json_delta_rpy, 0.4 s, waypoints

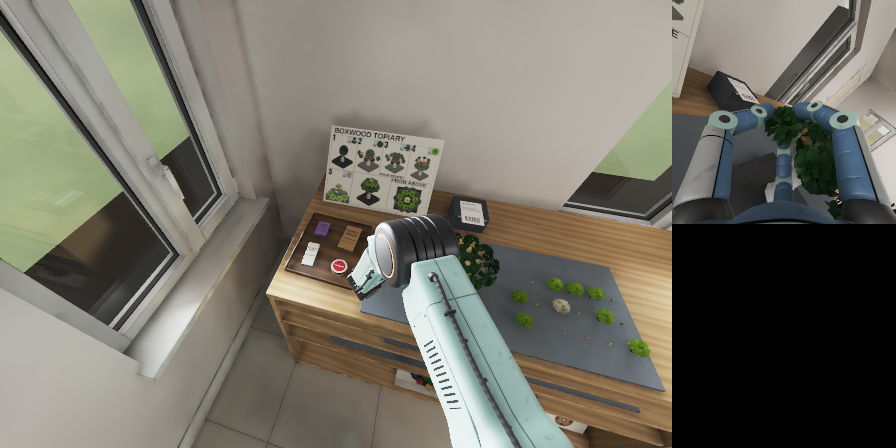R 607 81 950, 71 -69 17, -71 -68 20, 29, tips 0 -21 147, 19 10 146, -21 12 146. Base. Head 15 48. Camera 44 230 1570, 65 17 -74, 26 -97 0

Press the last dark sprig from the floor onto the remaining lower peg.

{"arm": {"position": {"x": -6.0, "y": -6.9, "z": 0.3}, "rotation": {"roll": 0.0, "pitch": -0.1, "yaw": -0.4}, "grip": 0.09, "thumb": {"thumb_x": -1.0, "thumb_y": 7.1, "thumb_z": -2.7}, "index": {"index_x": -3.2, "index_y": -2.1, "index_z": -1.2}, "middle": {"middle_x": 7.0, "middle_y": -6.0, "middle_z": -3.0}}, "base": {"forward": 0.0, "left": -0.1, "turn_left": 0.0}}
